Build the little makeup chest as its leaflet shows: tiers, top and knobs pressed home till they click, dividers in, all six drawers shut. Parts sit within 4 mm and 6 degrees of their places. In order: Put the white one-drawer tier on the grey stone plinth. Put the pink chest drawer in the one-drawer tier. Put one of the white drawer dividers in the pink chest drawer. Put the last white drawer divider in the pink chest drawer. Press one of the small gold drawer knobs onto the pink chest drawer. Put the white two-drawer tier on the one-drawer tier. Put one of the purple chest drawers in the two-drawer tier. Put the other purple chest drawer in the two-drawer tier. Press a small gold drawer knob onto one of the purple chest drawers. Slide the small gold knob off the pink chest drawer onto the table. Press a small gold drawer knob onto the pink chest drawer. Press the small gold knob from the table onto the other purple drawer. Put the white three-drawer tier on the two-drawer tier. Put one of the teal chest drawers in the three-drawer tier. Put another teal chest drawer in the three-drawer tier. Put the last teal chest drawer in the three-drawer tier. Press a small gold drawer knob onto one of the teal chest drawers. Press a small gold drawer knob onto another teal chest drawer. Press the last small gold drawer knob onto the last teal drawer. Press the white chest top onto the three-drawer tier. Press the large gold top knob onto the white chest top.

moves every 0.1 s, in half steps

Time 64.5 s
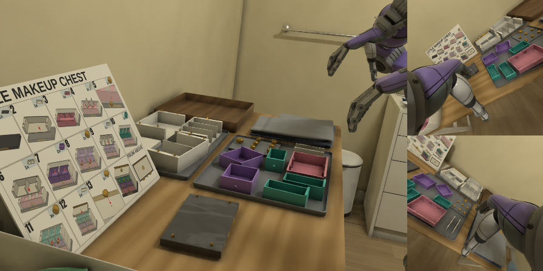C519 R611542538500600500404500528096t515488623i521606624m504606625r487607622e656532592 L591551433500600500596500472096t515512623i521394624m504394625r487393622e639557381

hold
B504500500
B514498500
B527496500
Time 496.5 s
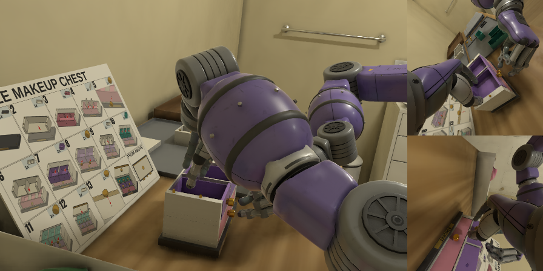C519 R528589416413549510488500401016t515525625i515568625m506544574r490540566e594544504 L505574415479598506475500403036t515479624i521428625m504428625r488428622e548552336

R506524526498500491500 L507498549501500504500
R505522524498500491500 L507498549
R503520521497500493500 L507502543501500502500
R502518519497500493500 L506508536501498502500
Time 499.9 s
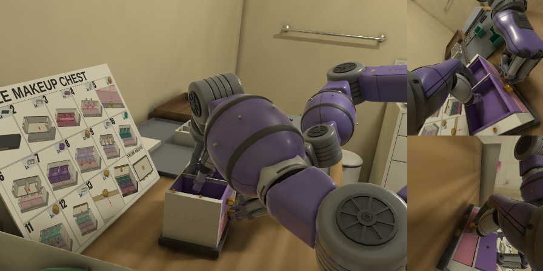C519 R525596424418556513484499401002t516535625i515561626m506544574r490540566e597544506 L507584429475597506476500403018t515472624i521434625m504443626r488443622e548558344

Rt501520492i505476491m500500497r500500497 Lt501491498i500505499m500502498
Rt502527488i506470486 Lt502482495i500509497m500504497
Rm500500497r500500497 Lt503476491i499513496m500507497r500504498
Ri496484491m500500497r500500497 Lt502480492i499510496m500507497
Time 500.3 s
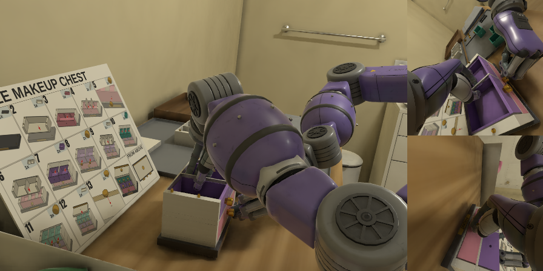C519 R525597425419557513483499401000t510542622i519545621m506544570r490540562e597544507 L506584429475597506476500403005t515463622i520444623m504444625r488443622e548557344

Ri501486492m500500497 Lt503480493i500507498m500509497
Rt505494503i497510505m500500504r500500504 Lt503480492m501509496
Ri498507505 Lt503479492i500507498m501510496
Ri498506503m500500505
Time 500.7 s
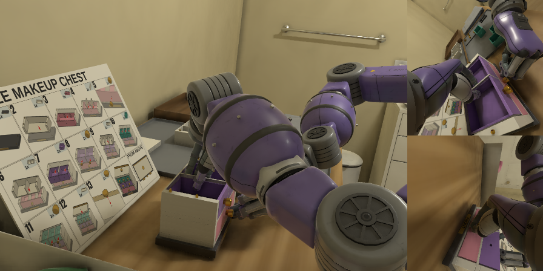C519 R525597425419557513483499401000t511538624i518547624m506543573r490540565e597544507 L506584428475597506475500403004t515463623i521445623m504444625r488444621e548557344

Rt506510498i500498499m500500501r500500501
Rt505522493i502487494m500500497r500500497
Rt505527490i503483491 Lt504478491
Rt505519494i502490495m500500497r500500497
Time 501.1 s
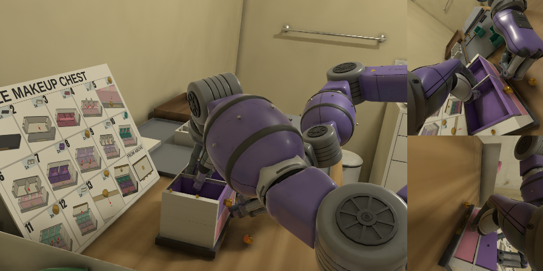C519 R525596424418556513484499401000t510542623i518547624m506544571r490540563e597544506 L507584428475597506475500403004t515463623i521445623m504444625r488444621e548557344

Rt506519494i502487494m500500497r500500497
Rt507527488i503477487m500500497
Rm500500497r500500497
Ri504476487m500500497r500501497
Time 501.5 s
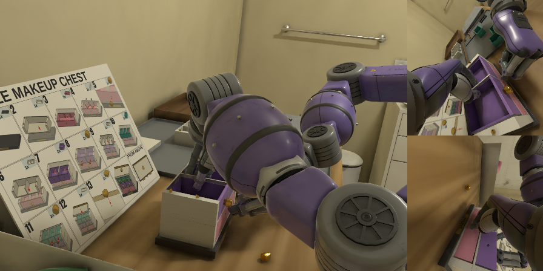C519 R525596424418556513483499401000t509551620i519538620m506544568r490540559e597544506 L507584428475597506475500403004t515463623i521445623m504444625r488444621e548557344

Rt510519491i503485491m500500497
Rt509517492m500500497r500501498
Rm500500497r500501498
Rm500500497
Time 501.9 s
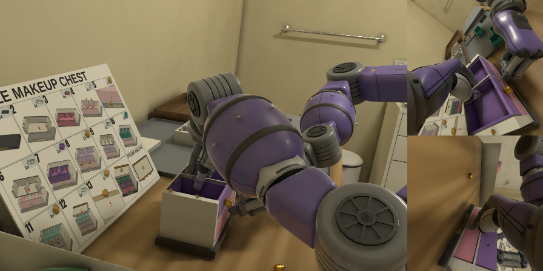C519 R525596424418556513484499401000t509552620i519538620m506545565r490542556e597544506 L507584428475597506475500403004t515463623i521445623m504444625r488444621e548557344

Rm500500497r500501499
hold
hold
hold
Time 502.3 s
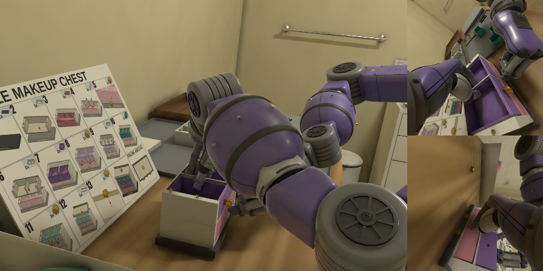C519 R525596424418556513484499401000t509552620i519538620m506545563r490543556e597544506 L507584428475597506475500403004t515463623i521445623m504444625r488444621e548557344

hold
hold
hold
hold
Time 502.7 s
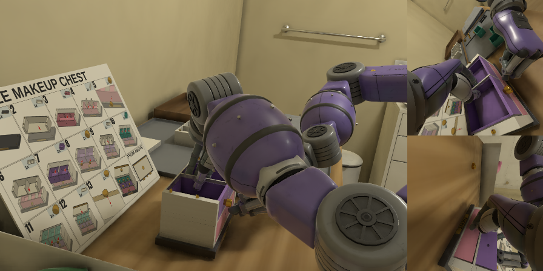C519 R525596424418556513484499401000t509552620i519538620m506545563r490543556e597544506 L507584428475597506475500403004t515463623i521445623m504444625r488444621e548557344

Lt504478491m500510495
Lr500503499
hold
hold
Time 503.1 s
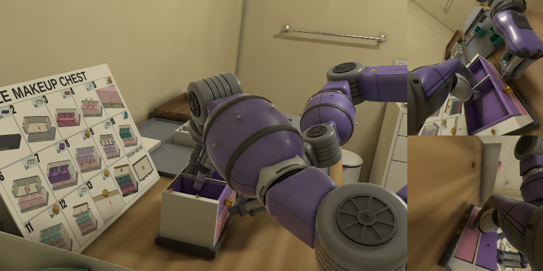C519 R525596424418556513484499401000t509552620i519538620m506545563r490543556e597544506 L507584428475597506475500403004t515463623i521445623m503445625r487443621e548557344

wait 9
Lr501503499
hold
hold
hold
hold
hold
hold
hold
Lm502511495
hold
hold
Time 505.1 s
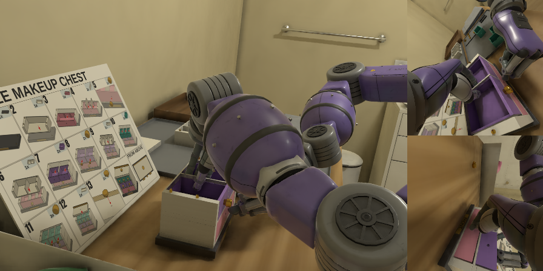C519 R525596424418556513484499401000t509552620i519538620m506545563r490543556e597544506 L506584428475597506475500403004t515463623i521445623m505445625r488443622e548557344

hold
Lt504478491
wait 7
Lm499511494
hold
Lt505478490
hold
Lr500502499
Lt505478491
hold
hold
hold
hold
hold
Lr500502500
hold
hold
Lr500503499
